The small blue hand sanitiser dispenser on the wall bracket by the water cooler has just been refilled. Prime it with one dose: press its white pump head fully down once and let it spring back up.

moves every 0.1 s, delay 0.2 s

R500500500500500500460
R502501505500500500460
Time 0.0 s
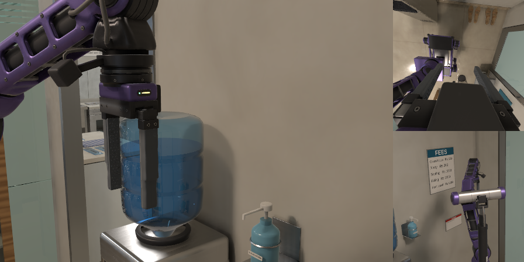C510 R479545369500600500562500422080e409526399

R507503512501500499460
R513505523502500497460
R517507532503500496460e497501504
R521508541503500496472e498500503
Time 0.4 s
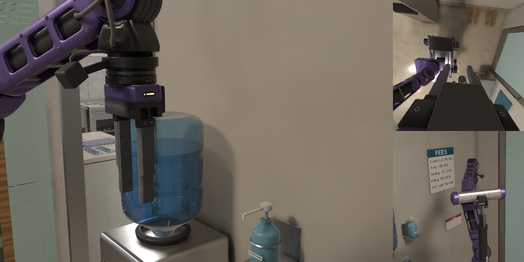C510 R481547374502600501562500422028e409527400

R525509545504501495500e501501506
R526510548504501495500e504503512
R526511548504500494500e506505515
R527511547505500494500e507506516
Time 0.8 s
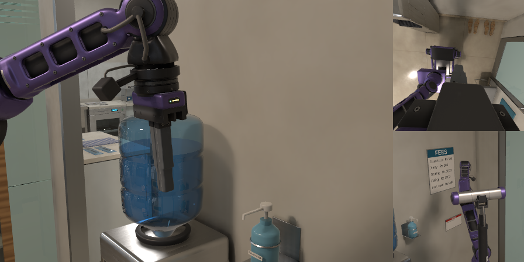C510 R491551393508599506562500421000e409527403

R526510548505500494500e508506517
R526510548504500494500e509507519
R526511548504500494500
R526511548505500495500
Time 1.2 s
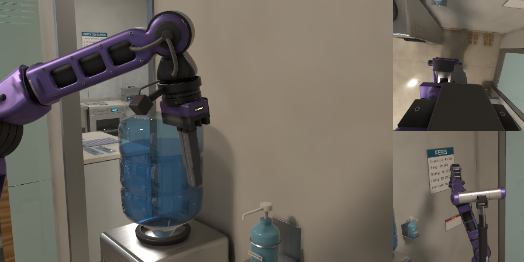C510 R502555414516598512562500421000e413530411

R525511548505500495500
R526512548504501494500
R526512549504501494500
R526512547505500494500e514516523
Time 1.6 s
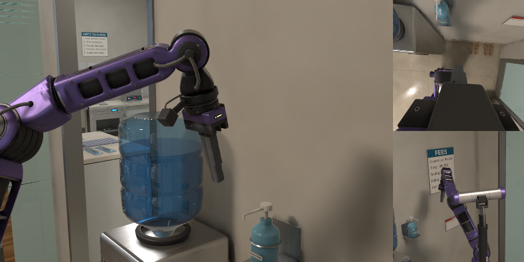C510 R512560432522596517562500421000e417533417

R526512545505500494500
R526512545504500494500
R526513545504500495500
R527514546505500495500
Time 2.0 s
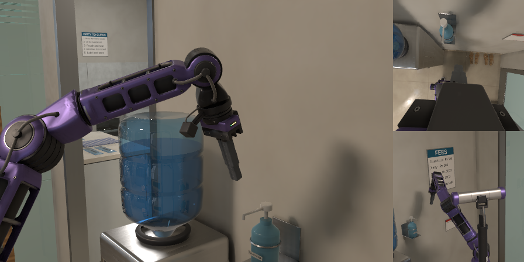C510 R523565452530593523561500421000e423540426

R527515546505500494500
R525516545504500494500
R524517546504501494500
R523518542504501495500
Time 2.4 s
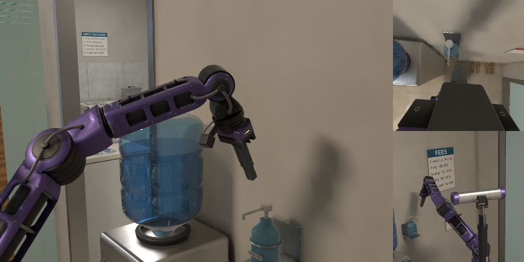C510 R534571471536589528561500421000e431548433

R521518535504500495500
R518517528504500496500
R513515522503500497500
R509513514502500497500
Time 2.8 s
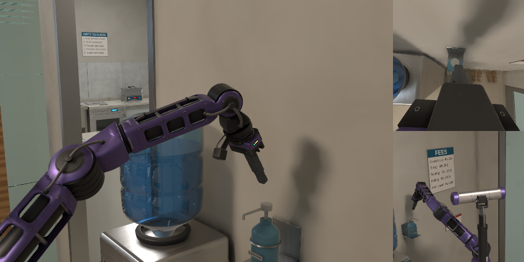C510 R545580490543584533560500420000e441559439

R506511508
R503507504501500499500
hold
hold
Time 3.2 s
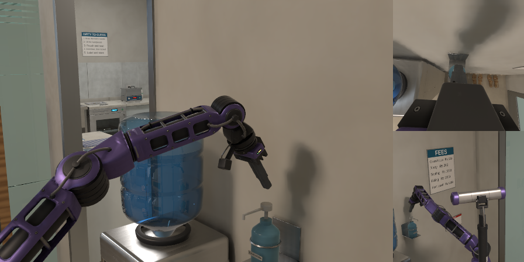C510 R548585494545582534560500420000e442562441

R500501500
R500507500
R499513499
R499518499
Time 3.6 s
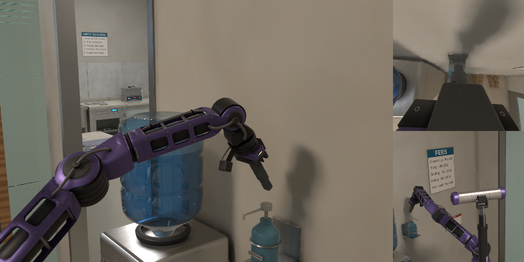C510 R548586494545582535560500420000e441562441

R499520499
R500519499
R500515499
R500513500
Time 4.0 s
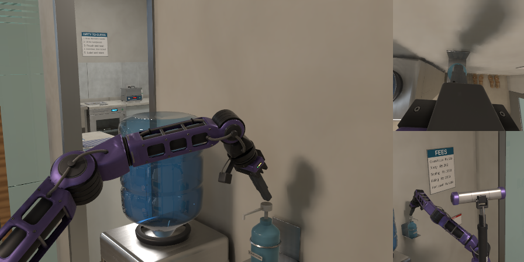C510 R547594493545582535560500420000e437562444

R499513500
R499514500
R499513501
R499513501
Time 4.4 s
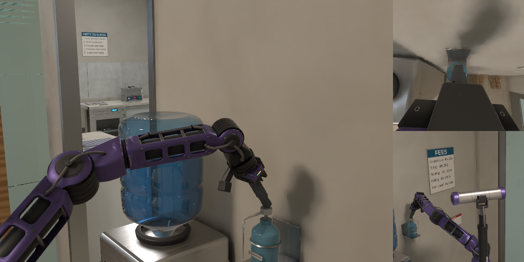C510 R547597493546581535560500420000e435562445

R499514501
hold
hold
hold
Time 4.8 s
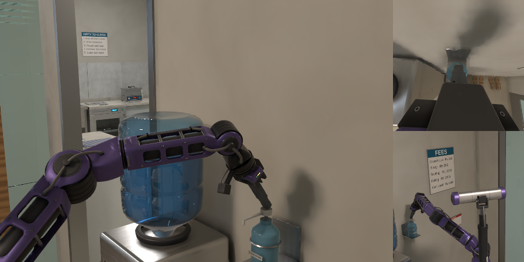C510 R547597493547580536560500420000e434562446

hold
hold
R499508501
R499500501
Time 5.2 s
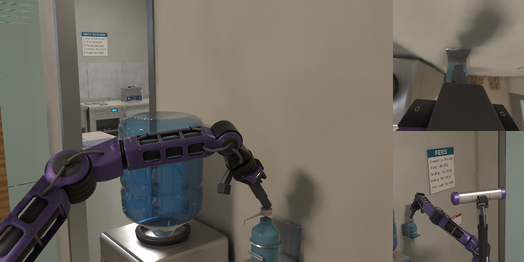C510 R547597493547580536560500420000e434562446

R499487501
R498476500
R495468496
R490463491500500500540
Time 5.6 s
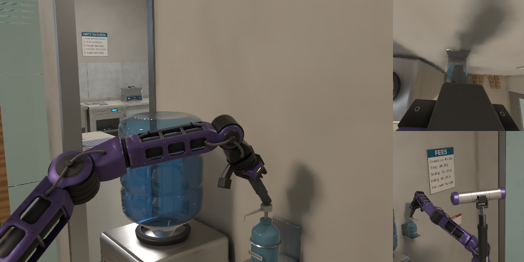C510 R547592493546582535560500420000e437562444

R481464485500500500540
R473467479500500500540
R469473476500500500540
R470481476500500500540
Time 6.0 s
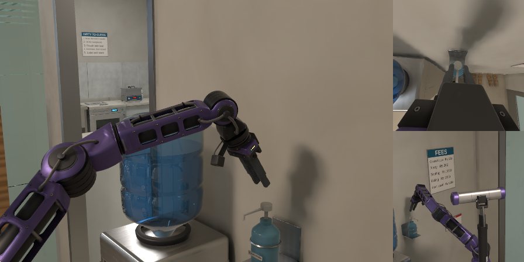C510 R539577487546582535560500420036e431554440

R475488480499500500529
R482493486
R491497493500500501500
hold
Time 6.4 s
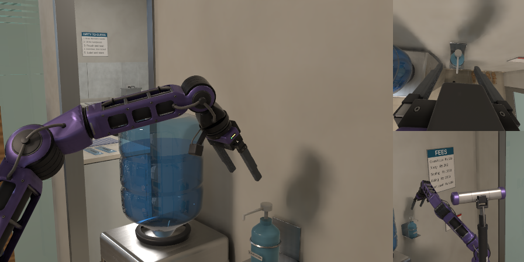C510 R529571479546582535560500420080e418546437

hold
hold
hold
R500500500
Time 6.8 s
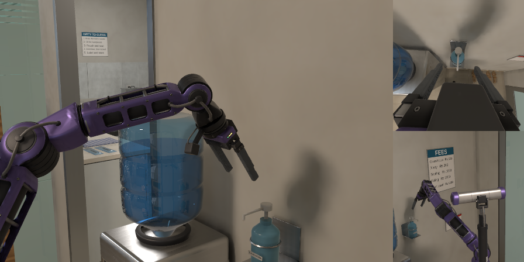C510 R528571478545582535560500420080e417545436

hold
hold
hold
hold
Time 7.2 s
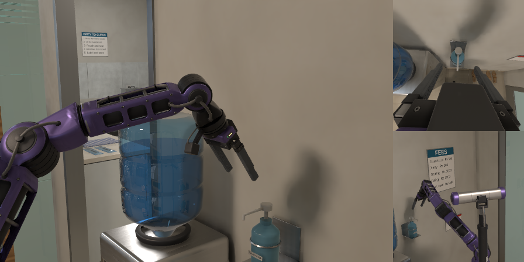C510 R528571478545582535560500420080e418545436

hold
hold
hold
hold
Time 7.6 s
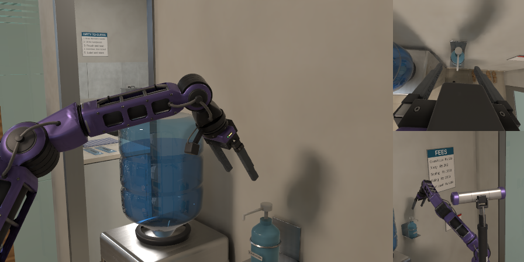C510 R528571478545582535560500420080e418545436

hold
hold
hold
hold
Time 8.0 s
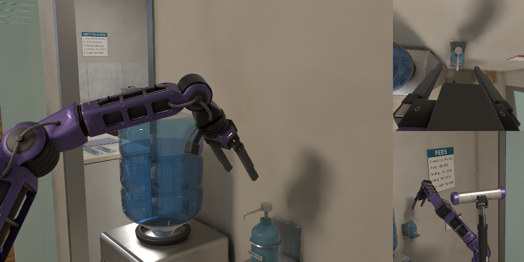C510 R528571478545582535560500420080e418545436

done
